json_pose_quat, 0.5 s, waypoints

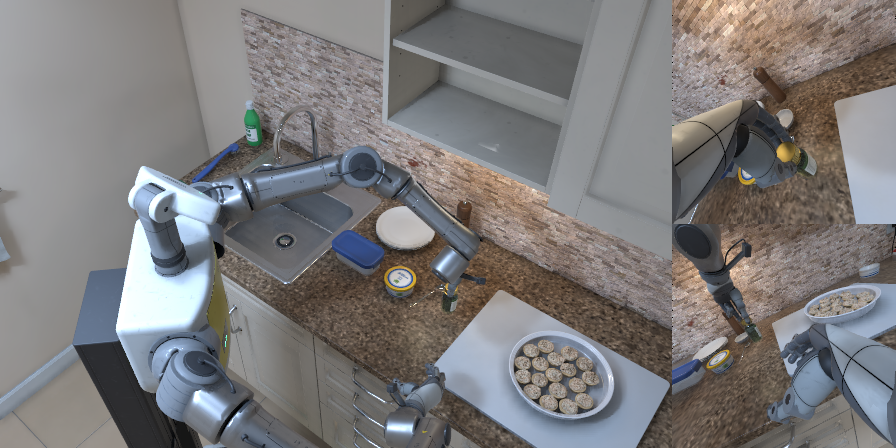R 575 -9 101, -19 82 -54, 98 22 0, 75, tips 11 5 134, 25 97 135, 7 96 136, -11 97 131. L 729 235 141, 0 0 -100, -32 -95 0, 28, tips 15 -29 134, 25 -72 135, 8 -73 135, -11 -46 61. Camera 335 -896 1527, 5 72 -70, 99 -10 -3
{"right": {"position": [0.575, -0.009, 0.101], "rotation": [0.375, -0.548, -0.686, -0.297], "gripper": 0.075, "thumb": [0.011, 0.005, 0.134], "index": [0.025, 0.097, 0.135], "middle": [0.007, 0.096, 0.136], "ring": [-0.011, 0.097, 0.131]}, "left": {"position": [0.729, 0.235, 0.141], "rotation": [0.000, 0.987, -0.161, -0.001], "gripper": 0.028, "thumb": [0.015, -0.029, 0.134], "index": [0.025, -0.072, 0.135], "middle": [0.008, -0.073, 0.135], "ring": [-0.011, -0.046, 0.061]}}

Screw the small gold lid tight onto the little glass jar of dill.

{"right": {"position": [0.575, -0.008, 0.101], "rotation": [0.375, -0.548, -0.687, -0.296], "thumb": [0.011, 0.006, 0.134], "middle": [0.007, 0.097, 0.136], "ring": [-0.011, 0.096, 0.131]}, "left": {"position": [0.801, 0.282, 0.102], "rotation": [0.000, 0.960, -0.282, 0.005], "gripper": 0.012, "thumb": [0.016, -0.068, 0.117], "index": [0.022, -0.051, 0.128], "middle": [0.007, -0.055, 0.127]}}
